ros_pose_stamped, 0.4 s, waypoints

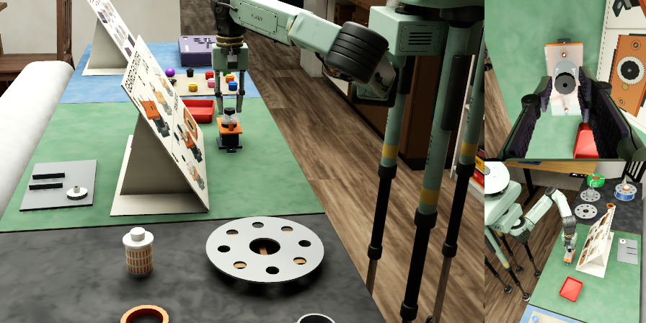R 591 5 109, 0 0 -100, 100 -1 0, 33. Base. Camera 706 1303 549, -10 -90 -41, -99 11 1
pose: {position: {x: 0.5913, y: 0.0047, z: 0.1086}, orientation: {x: 0.711, y: 0.703, z: -0.001, w: 0.000}}
gripper: {position: 0.0331}
base: {forward: 0.0000, left: 0.0000, turn_left: 0.000}

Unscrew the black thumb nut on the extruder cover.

pose: {position: {x: 0.5921, y: 0.0042, z: 0.1085}, orientation: {x: 0.957, y: 0.291, z: -0.001, w: 0.001}}
gripper: {position: 0.0330}
base: {forward: -0.0001, left: 0.0001, turn_left: 0.000}
